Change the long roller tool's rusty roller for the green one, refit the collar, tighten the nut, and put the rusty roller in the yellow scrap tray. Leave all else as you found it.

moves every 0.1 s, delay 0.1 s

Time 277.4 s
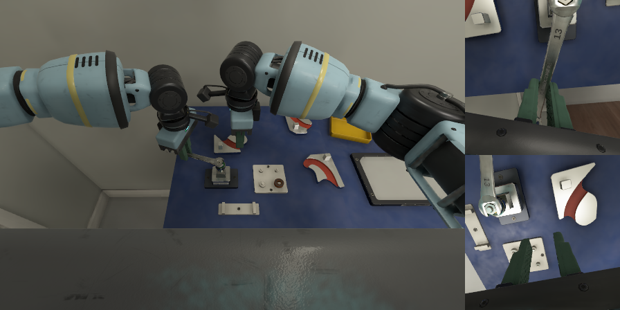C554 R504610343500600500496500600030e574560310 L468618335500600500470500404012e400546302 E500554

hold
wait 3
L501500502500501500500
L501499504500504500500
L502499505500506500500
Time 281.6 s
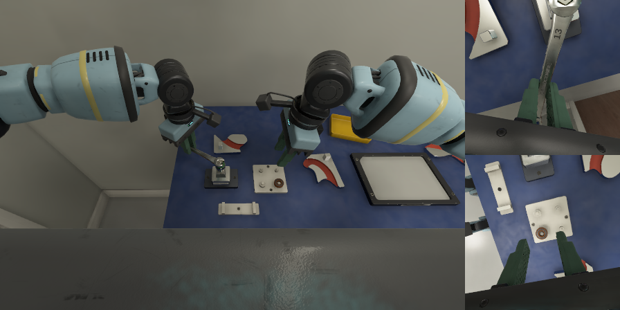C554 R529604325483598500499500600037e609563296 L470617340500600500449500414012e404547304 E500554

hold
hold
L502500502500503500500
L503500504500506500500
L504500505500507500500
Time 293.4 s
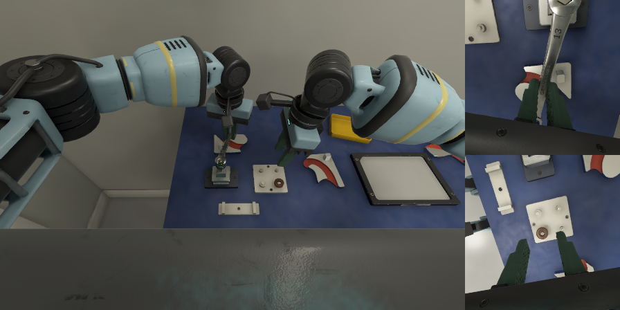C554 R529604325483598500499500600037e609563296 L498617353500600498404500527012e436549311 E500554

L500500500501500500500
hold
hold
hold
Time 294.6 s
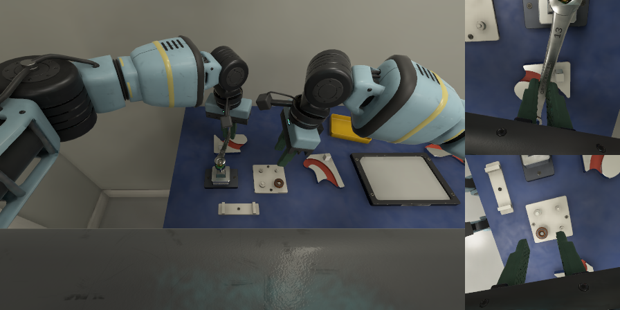C554 R529604325483598500499500600037e609563296 L497617353501600500403501525012e434549311 E500554

L499500500
hold
L500499500
L500499500500499500500
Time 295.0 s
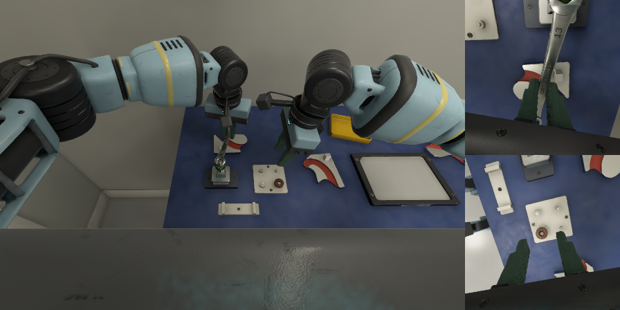C554 R529604325483598500499500600037e609563296 L497617353500600500403500524012e434549310 E500554

hold
L500500500
hold
L500500500500500502500
L500499500501500503500
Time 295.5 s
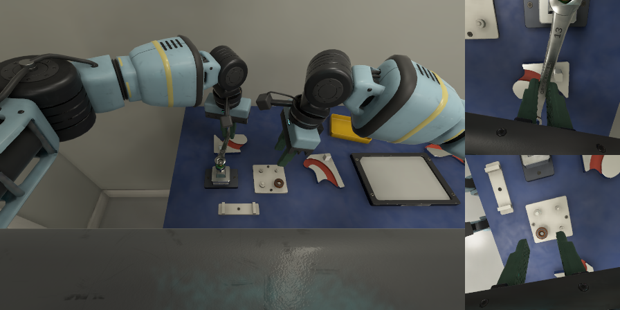C554 R529604325483598500499500600037e609563296 L497617353499600500403499523012e434549310 E500554

L500499500501500504500
L499500500501500504500
L500500502
L500500503500500501500
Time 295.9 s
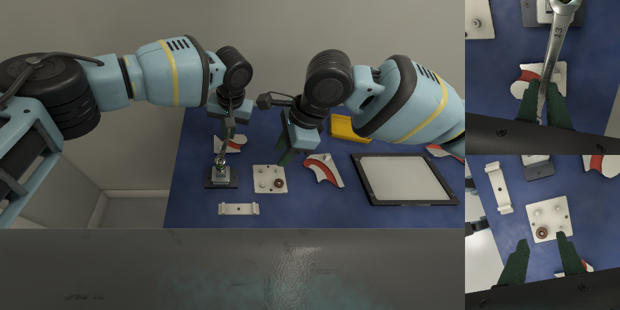C554 R529604325483598500499500600037e609563296 L497617354495600501403494523012e436548311 E500554

L500500504
L500500504
L500500500500500500500
hold
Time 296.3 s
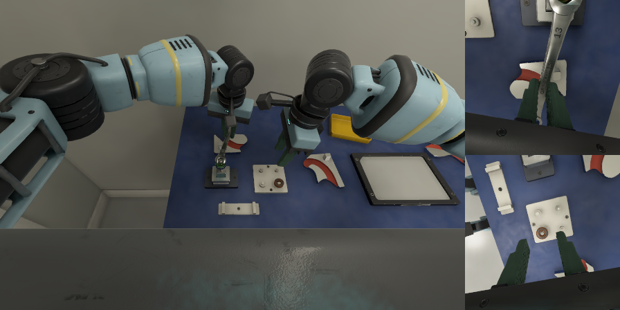C554 R529604325483598500499500600037e609563296 L497617354494600501403494523012e437549311 E500554

hold
hold
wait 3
L500499501501500500500
hold
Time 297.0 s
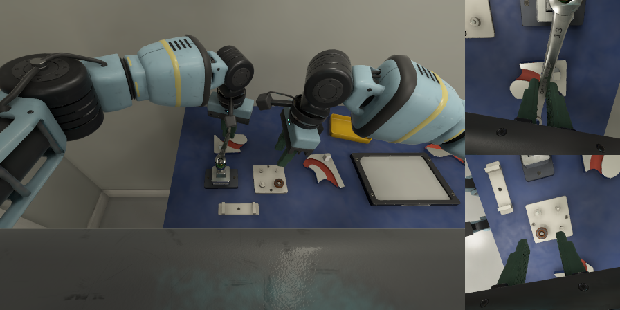C554 R529604325483598500499500600037e609563296 L497617354494600501403494523012e437548311 E500554

hold
hold
hold
hold
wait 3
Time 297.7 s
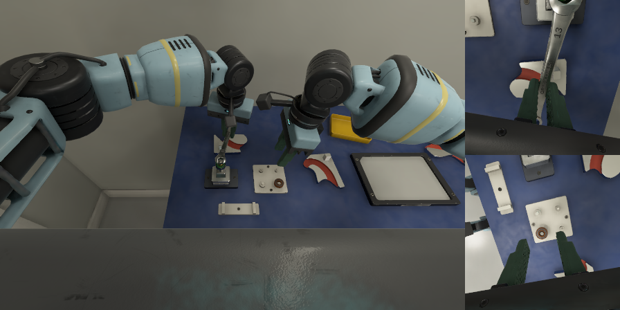C554 R529604325483598500499500600037e609563296 L497617354494600501403494523012e437548311 E500554

hold
hold
hold
hold
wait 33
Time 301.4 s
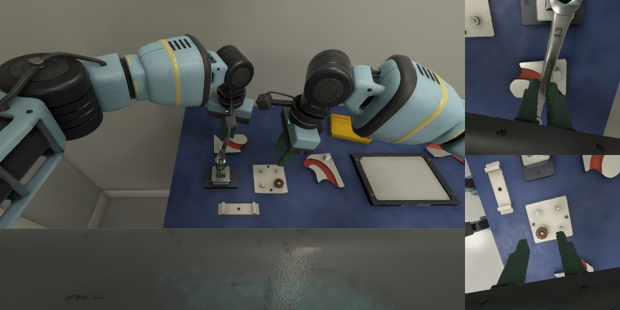C554 R529604325483598500499500600037e609563296 L497617354494600501403494523012e437548311 E500554

hold
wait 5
L501499500
L501498501500501500500
L500497501
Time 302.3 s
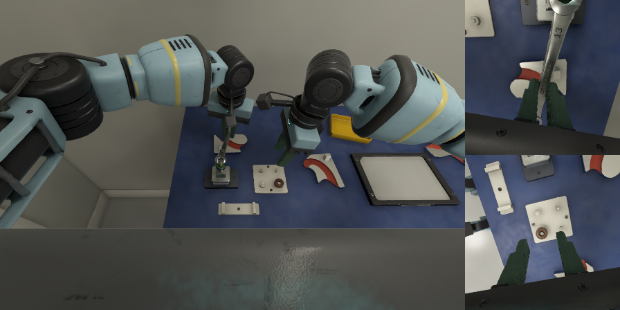C554 R529604325483598500499500600037e609563296 L497617354494600502403494524012e437548311 E500554

L500497501
L500496501
L500496502499501500500
L500496502
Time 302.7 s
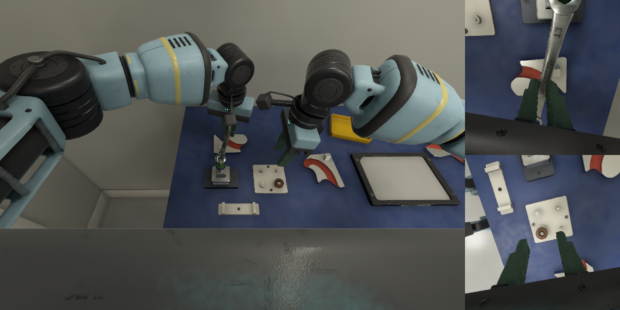C554 R529604325483598500499500600037e609563296 L497615355495600501403494525012e437548311 E500554

L501497501
L500497501
L500498501
L500498501
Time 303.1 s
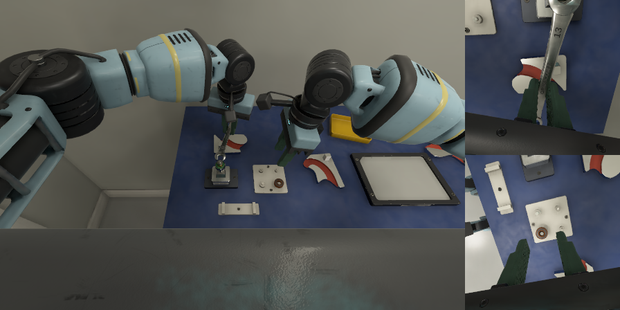C554 R529604325483598500499500600037e609563296 L497614355495600501403494525012e438547311 E500554

hold
hold
hold
R501502500 L499496500
R502504499500500499500 L499493501
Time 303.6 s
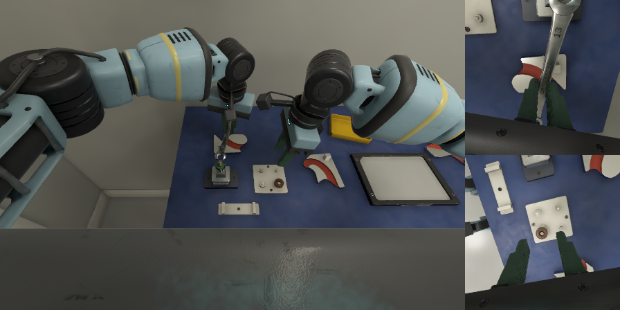C554 R529605325483598500499500600037e609563296 L497613355495600501403494525012e438547311 E500554

R502504499 L498492500500497500500
R502504499500500499500 L496492499500494500500
R502505499500500498500 L495491498500492500500
R502506499 L494491496500491500500
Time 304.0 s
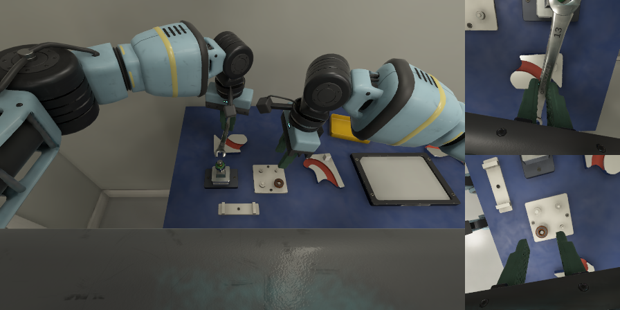C554 R530606325485599500499500600037e609563296 L495610355495600501402494517012e436545311 E500554

R502506499500500499500 L494492494500490500500
R503506499500500498500 L492493493500489500500
R502506499500500498500 L492494491499488501500
R501507499500500498500 L491495490499487501500
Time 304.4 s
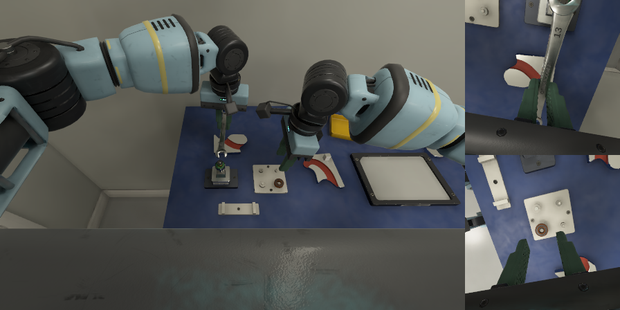C554 R531609324487599500499500600037e609564296 L492607352494600500400494501012e431543310 E500554

R502507499500500498500 L491496489500487500500e487493499
R502507499500500498500 L491496489500487500500
R502508499500500498500 L491496488500486500500
R502508499500500498500 L491498487499485500500
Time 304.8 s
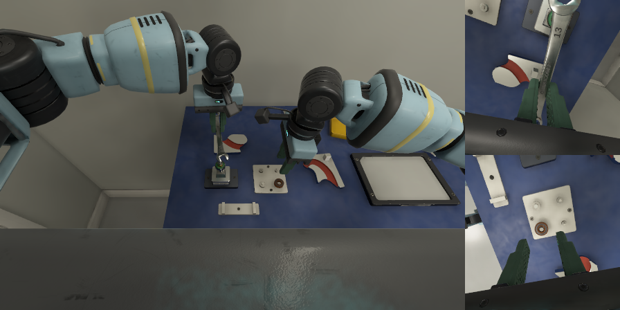C554 R532613324490600500499500600037e608565295 L488605346494600499403494477012e425541310 E500554

R501508499500500498500 L492499486499485500500
R501508499500500498500 L492499486500486500500
R501508499500500498500 L492499485500486500500
R501508499500500498500 L492499485500485500500
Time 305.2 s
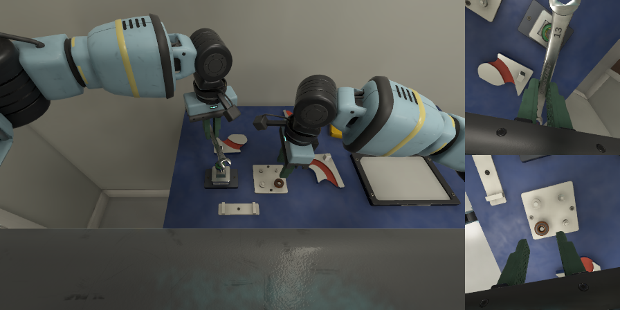C554 R532616324493600500499500600037e608567295 L485605341495600498409494459012e419541309 E500554

R501509499500500498500 L492500485499484500500
R501509499500500498500 L493501485499484500500
R501508500500500498500 L493501485500485500500e488497497
R501508500500500498500 L493501485500485500500e489496496
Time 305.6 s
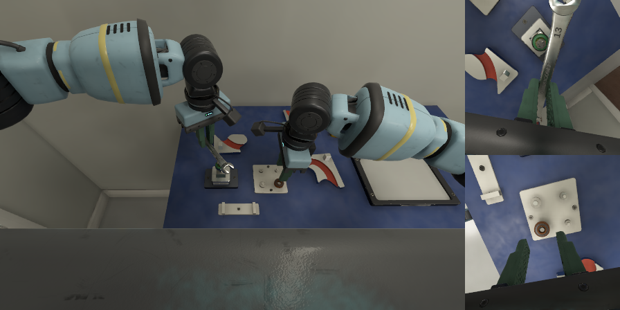C554 R533620323496600499499500600037e607568296 L481605333496600496423494436012e414540307 E500554

R501509499500500497500 L493500485500485500500e489498496
R500508499 L495500484500485500500e490499497
R500509499500500498500 L495503484499485500500e490501497
R501508500 L495501484499485500500
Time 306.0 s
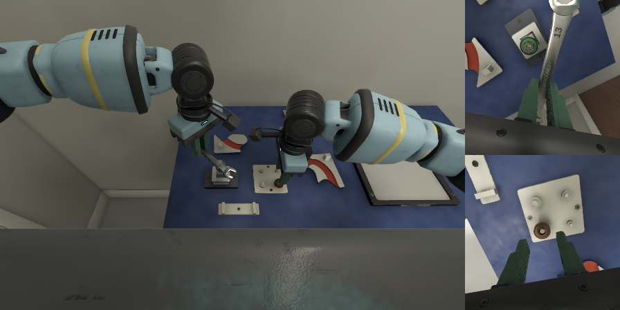C554 R533624323500600499499501600037e605570296 L479606327496600495437494422012e409540306 E500554

R501507500 L495501485500485500500
R501508499 L496504485500486500500
R500508500 L497504485500486500500
R500508500 L497503485499486500500
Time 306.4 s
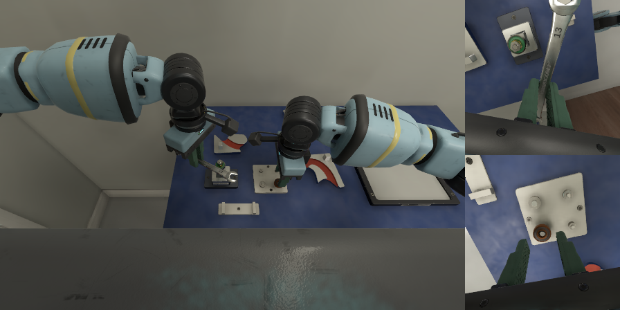C554 R533627323500600500499500600037e605571295 L478607320498600495459494409012e405541304 E500554

R500507500 L498503486499487500500
R500507500 L498504487500488500500
R500507500 L499504487500488500500
R500507500 L499503488500488500500
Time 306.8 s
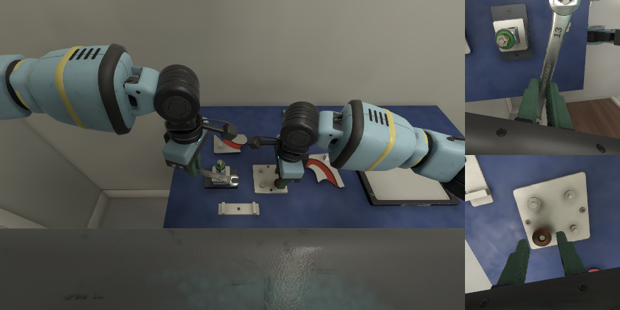C554 R533630323500600500499500600037e605572295 L477609314499600494477494403012e403542303 E500554

R501507500 L500503489500489500500e497499499
R501506500 L500504490500490500500e498499499
R500505500 L500504490500491500500e498501499
R499505500 L500504491499491500500
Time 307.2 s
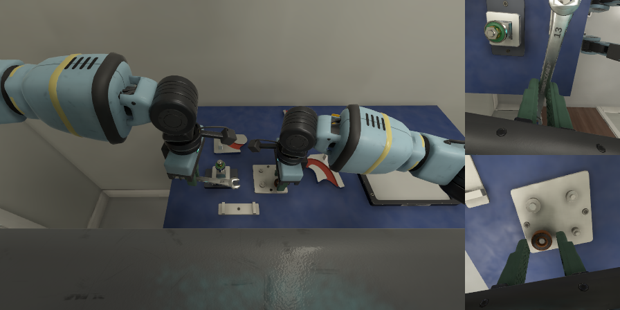C554 R533633323500600500499500600037e605573294 L477610310499600495490494401012e402542303 E500554

R500505499 L501504492499492500500
R500503500 L502503494500493499500
R500502500
L500501499500499500500
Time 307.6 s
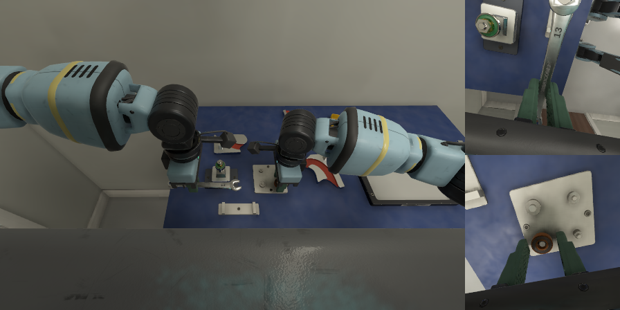C554 R533634323500600500499500600037e605574294 L477612308500600494500494400012e402543303 E500554

hold
hold
R500500500500500500495
hold
hold
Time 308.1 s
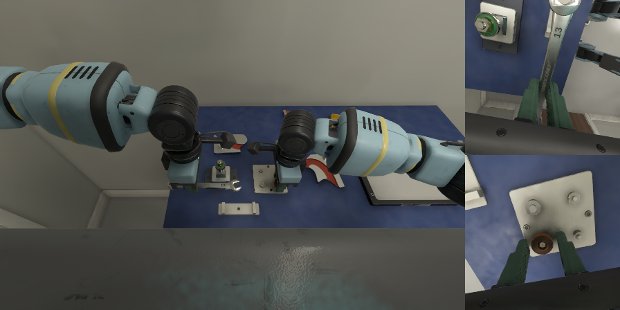C554 R533634323500600500499500600032e605574294 L477612308500600494500494400012e402543303 E500554

hold
R500500500500500500489
hold
hold
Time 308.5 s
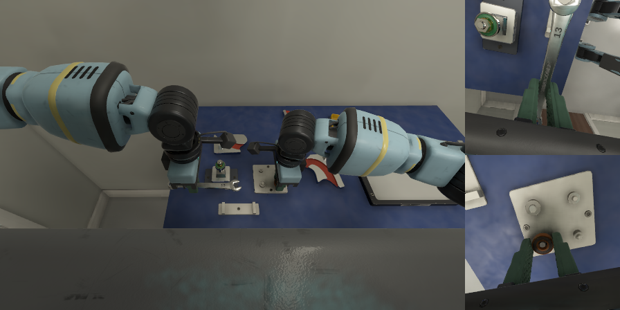C554 R533634323500600500499500600027e605574294 L477612308500600494500494400012e402543303 E500554

hold
R500500500500500500493
hold
hold
R500500500500500500504
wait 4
R500494500 L502500500
R500489500 L504500499
R501486501 L505500499501500500500
R502485501 L505501499
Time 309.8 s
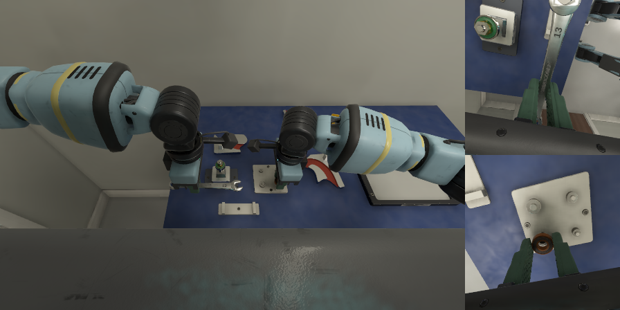C554 R533631323500600500499500600027e605573295 L479612308500600494500494400012e403544303 E500554

R502484501 L506501498
R503483503 L507500498
R506483505500503500500 L507500499
R509484507500506500500 L507500499501500500500
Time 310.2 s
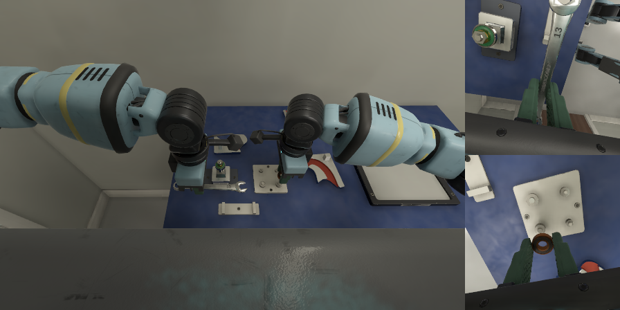C554 R535623324500600500501500600027e607569295 L481612307500600495500495400012e406544304 E500554

R512485509500508500500 L507501499
R514487510500509500500 L507501499
R516490512500509500500 L508501499
R517493514500509500500e508491498 L508500499501500500500
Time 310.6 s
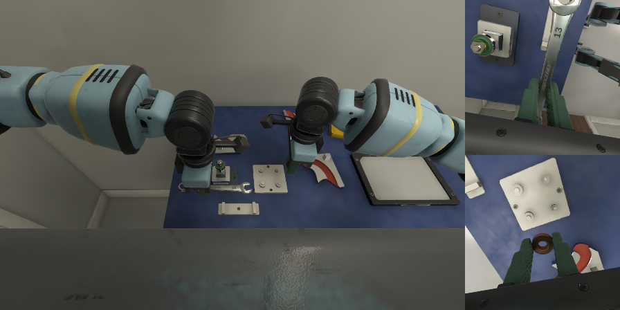C554 R542617330500600500515500599027e610566294 L485613306500600496500496400012e409544306 E500554

R519494516500509500500 L508501499
R520495516500509500500 L509501499
R521495516500510500500 L510502499501500499500
R521496516500510500500 L509503498
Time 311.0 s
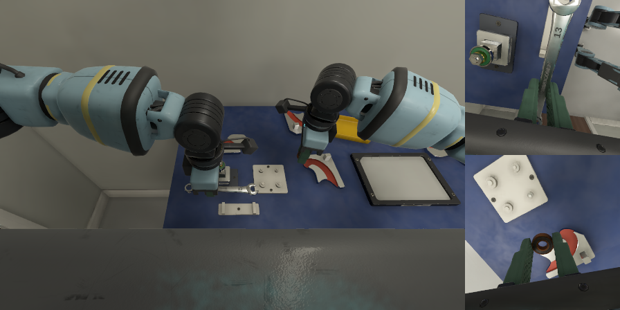C554 R551615336499600500529501596027e613563292 L489613306500600497500497400012e413545307 E500554

R522497517500510500500 L508503498501500500500
R523498517500510499500 L509503499
R523500517501510499500 L509504499e510499503
R522501517501510500500 L509505499501500500500
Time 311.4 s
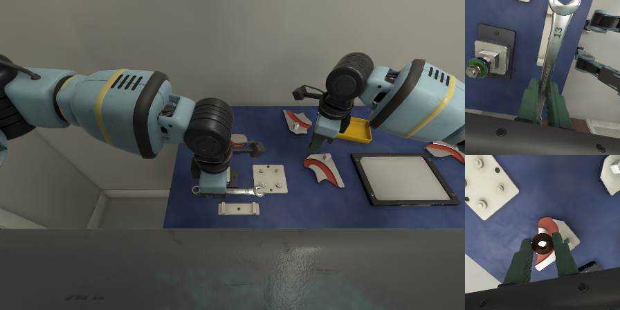C554 R559614343500600500542500591027e616562291 L492615305500600498500498400012e417545308 E500554

R522501518500510500500 L508505499
R522500518500510500500 L508505499
R521501517500510500500 L507506499501500499500
R521502517500511500500 L506507499
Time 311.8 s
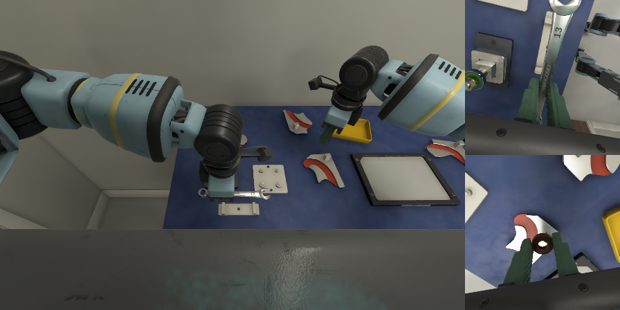C554 R570615352500600499557501582027e617562290 L496618305501600500500500400012e420547309 E500554

R520502517501511500500 L505508499
R520502517501510500500 L504509499
R521503517500510499500 L503509499
R521504517500510499500 L503509500
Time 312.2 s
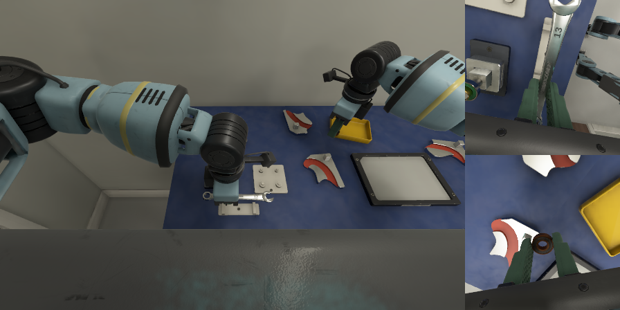C554 R578616358500600500568500573027e616562291 L498621304501600500500500400012e422549309 E500554

R520504516500509500500 L502508500
R519504515501509500500 L501508500
R518505515501509500500 L501508500
R518506515500509500500e493497506 L501509500
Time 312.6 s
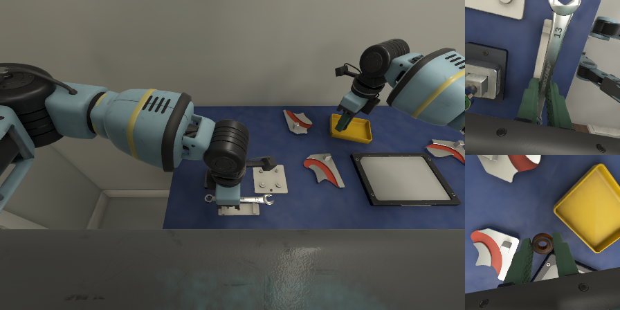C554 R586618365500600500577500563027e614562293 L498625304501600500500500400012e423552309 E500554

R518507515500509500500 L501509500
R517507514500509500500 L500508500
R516507512500508499500 L500507500
R514506512501507499500 L500506500
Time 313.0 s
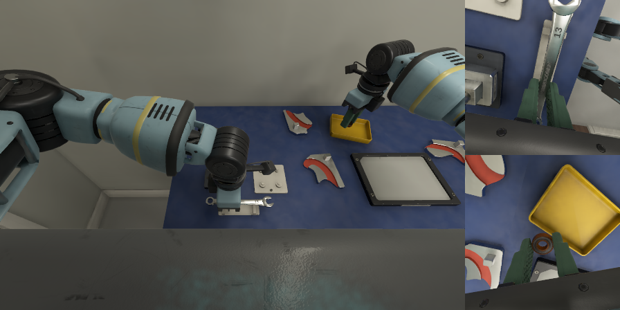C554 R593621371500600499585501552027e609561296 L499628305501600500500500400012e424554309 E500554

R513508511 L501506500
R512509509 L501506500
R510511508500500500500 L500506499
R507512507 L499506499
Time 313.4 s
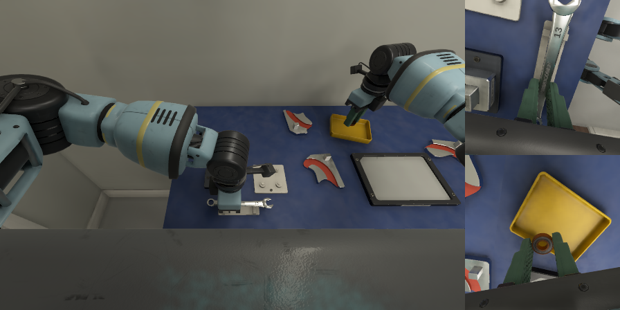C554 R599626376500600500587500549027e604562299 L499632304501600500500500400012e424555309 E500554

R505512505 L499505500
R503511503 L500503500
R502507501 L500502500
hold
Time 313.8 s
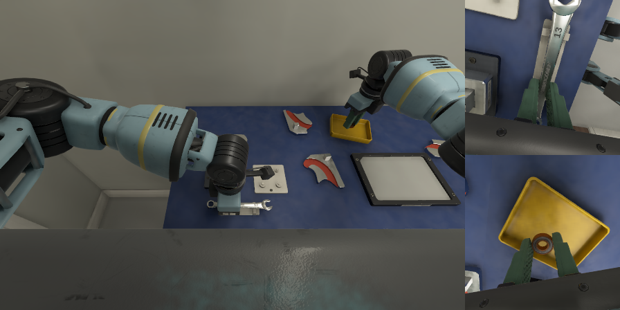C554 R600629377500600500587500550027e601563300 L499633304501600500500500400012e424557308 E500554

hold
L500499500
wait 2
R500502500
R500504500
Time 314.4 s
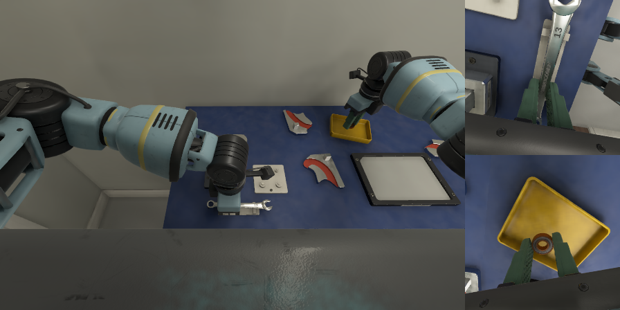C554 R600630377500600500587500549027e601563300 L499633304501600500500500400012e424557308 E500554

R499505500
R500505500
R500505500
R500506500
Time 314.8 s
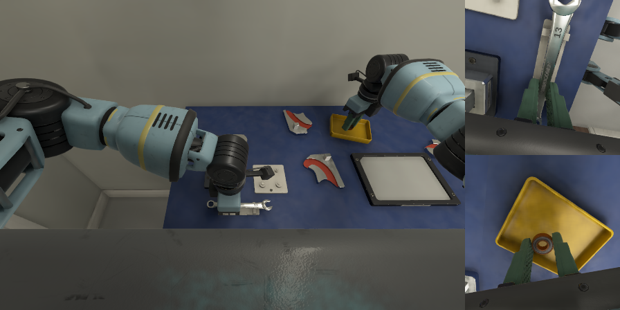C554 R600632377500600500587500549027e600564301 L499633304501600500500500400012e424557308 E500554

R500506500
R500505500
R500505500
R500505500
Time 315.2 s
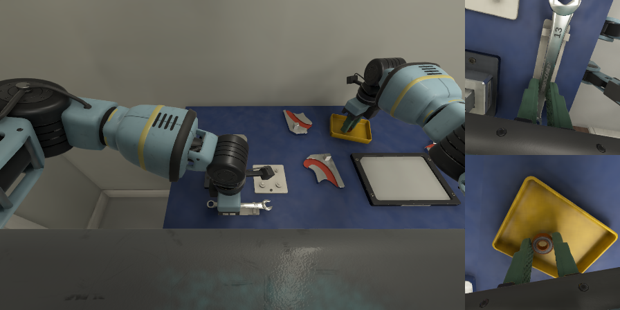C554 R600634377500600500587500550027e599565301 L499633304501600500500500400012e424557308 E500554

R500505500
R500503500
R500503500
hold
